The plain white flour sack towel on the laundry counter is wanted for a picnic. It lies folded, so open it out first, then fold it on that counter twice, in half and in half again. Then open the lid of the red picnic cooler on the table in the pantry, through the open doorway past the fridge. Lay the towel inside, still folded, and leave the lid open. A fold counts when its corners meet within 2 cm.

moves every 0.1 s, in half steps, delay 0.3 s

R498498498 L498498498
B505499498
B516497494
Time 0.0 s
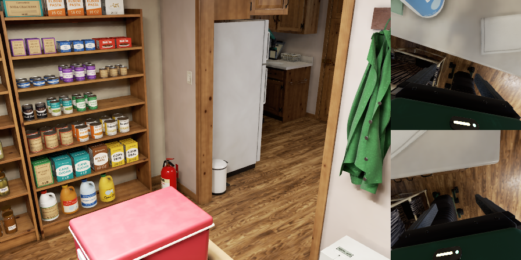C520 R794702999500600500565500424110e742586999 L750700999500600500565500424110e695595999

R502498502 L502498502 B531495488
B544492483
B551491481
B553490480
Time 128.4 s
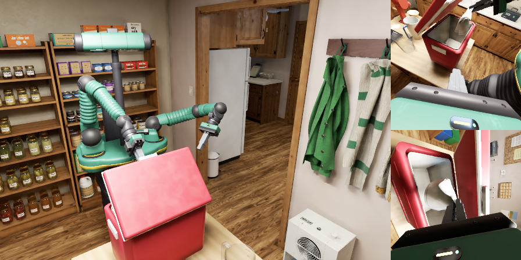C520 R446640504547558433541419459005e359561589 L505648571454569444423500563000e504623677

L506498434492490504500
L508500418490486506500e514514456
L510500418490484506500e514516454
L510498418490484504500
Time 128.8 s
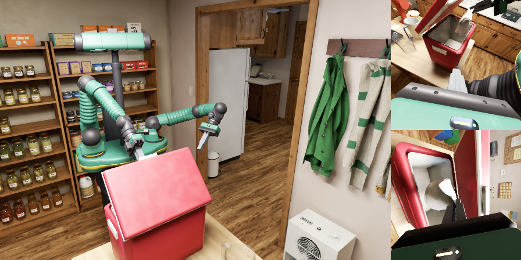C520 R446640504547558433541419459005e359561589 L506648569455568443422500562000e505623675

L508496420490484504500
L510498420490484506500
L510498422490486506500
L508498430490486504500
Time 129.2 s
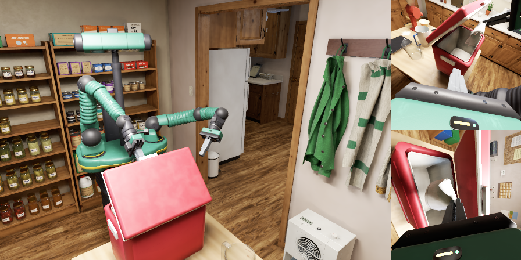C520 R446640504547558433541419459005e359561589 L508648549458562434415500553000e507625663

L506498442492488502500
L504496466494492502500
hold
hold
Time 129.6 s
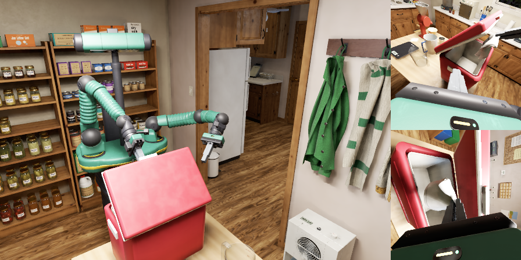C520 R446640504547558433541419459005e359561589 L510648535462557427411500546000e508627656

L496496502
Le502510496
hold
hold
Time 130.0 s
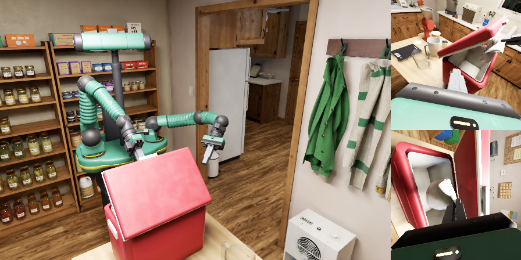C520 R446640504547558433541419459005e359561589 L511648531463554424410500543000e508627654

hold
hold
hold
hold
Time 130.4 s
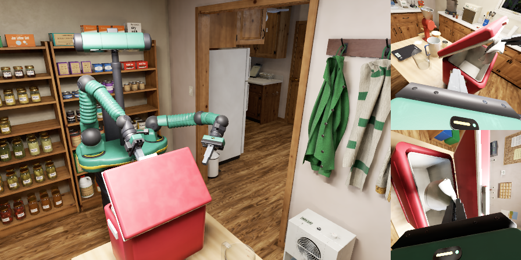C520 R446640504547558433541419459005e359561589 L511648531464554424410500543000e509628654

hold
hold
hold
hold
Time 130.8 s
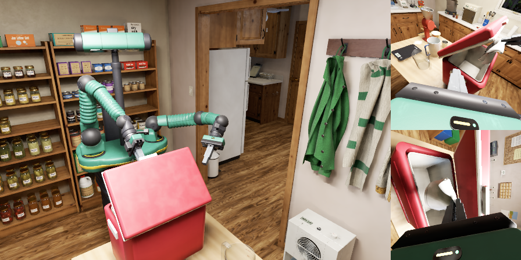C520 R446640504547558433541419459005e359561589 L511648531464554424410500543000e509628654

hold
hold
R510514500500486504500
R524532500500472508500
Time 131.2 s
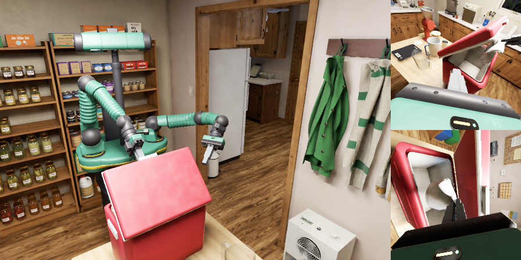C520 R446640504547558433541419459005e359561589 L511648531464554424410500543000e509628654

R528540500500466508500
R528540500502466508500
R526540502502466508500
R526538502502466508500
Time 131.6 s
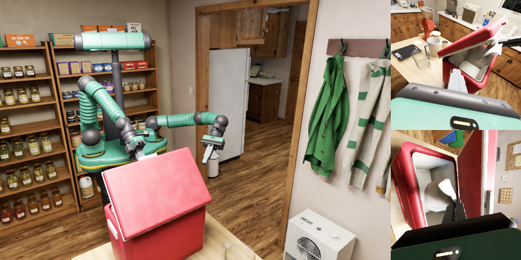C520 R450645504553560440550421465005e361562584 L511648531464554424410500543000e509628654

R526534500502464506500
R528536500502464502500
R528536498502464498500
R528534496504464496500
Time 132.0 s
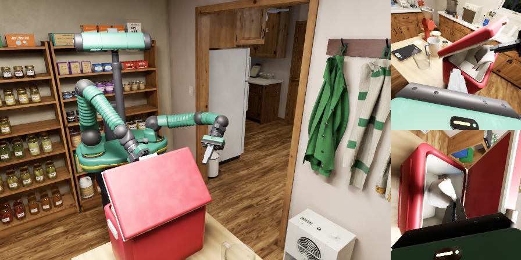C520 R455653504560564453561425476005e361564574 L511648531464554424410500543000e509628654

R526532496504464494500
R524534496504466494500
R524534498504466494500e508558438
R524536498504464496500e522554450
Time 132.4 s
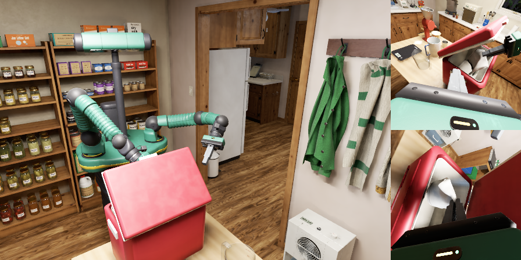C520 R462662504570566472566426491005e357573555 L511648531464554424410500543000e509628654

R524540500502464496500e530556452
R520548500500466498500e534558456
R516554502498466498500e542558462
R514556502498466498500e548558470
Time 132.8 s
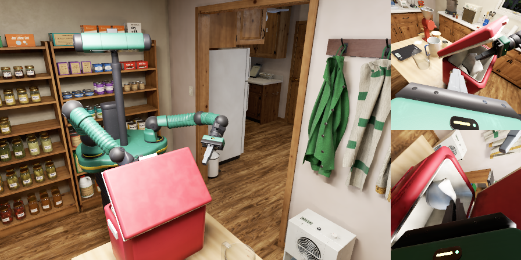C520 R468670503577564493564424506005e358584542 L511648531464554424410500543000e509629654

R512550504496470498500e548556476
R508542504496474498500e544550484
R504522502498484500500
hold
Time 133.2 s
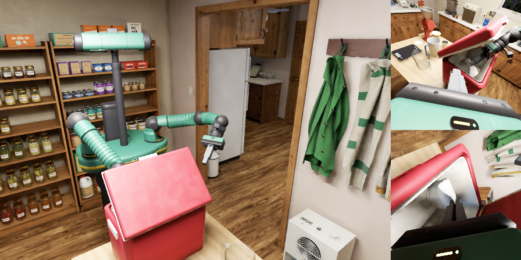C520 R472681503577563513560423522005e367596533 L511648530464554424410500543000e509628654

R496496502
hold
hold
hold
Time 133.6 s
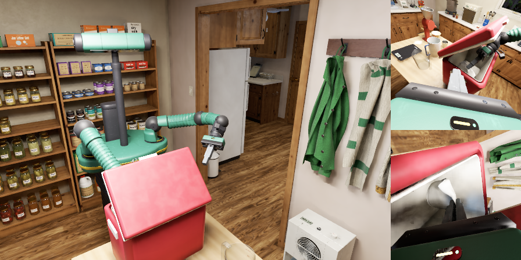C520 R474688503574563521556423530005e372603532 L511648530464554424410500543000e508628654

hold
hold
hold
hold
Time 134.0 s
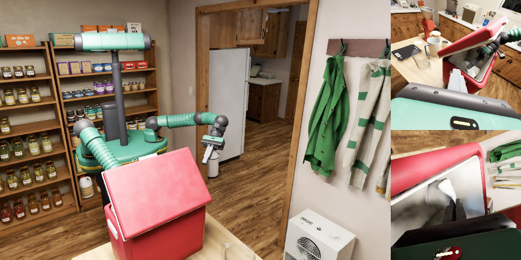C520 R474687503575563521556423530005e372602532 L511648531464554424410500543000e509628654

hold
hold
hold
hold
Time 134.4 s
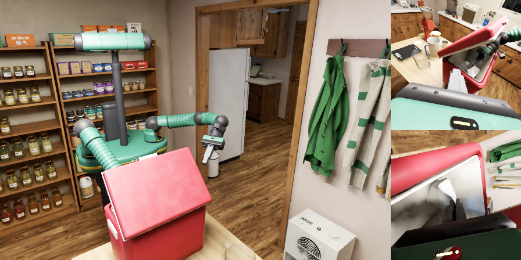C520 R474687503575563521556423530005e372602532 L511648531464554424410500543000e509628654

hold
hold
hold
hold
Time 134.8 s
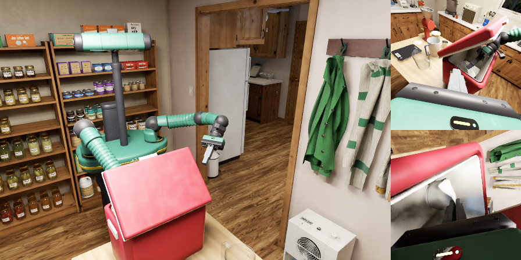C520 R474687503575563521557423530005e372602532 L511648531464554424410500543000e509628654

hold
hold
hold
hold
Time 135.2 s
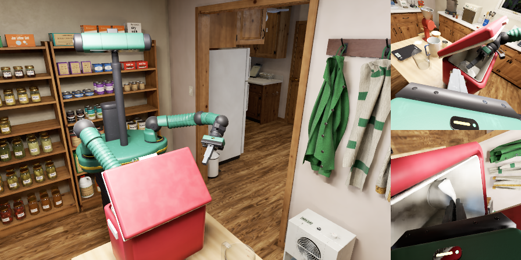C520 R474687503575563521557423530005e372602532 L511648531464554424410500543000e509628654

hold
hold
hold
hold
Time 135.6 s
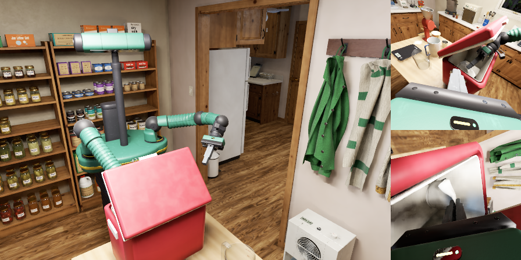C520 R474687503575563521557423530005e372602532 L511648531464554424410500543000e509628654

hold
hold
hold
hold
